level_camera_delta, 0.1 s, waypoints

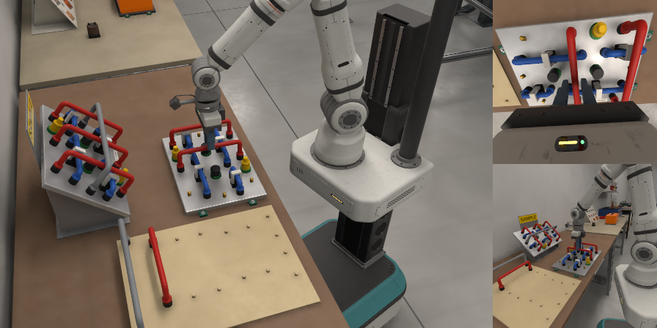R -106 887 1151, 0 100 -1, -31 1 95, 23. Base. Camera 978, 0 64 77, 100 0 0

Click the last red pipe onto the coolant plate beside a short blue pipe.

R500483500500500500500 B500500500
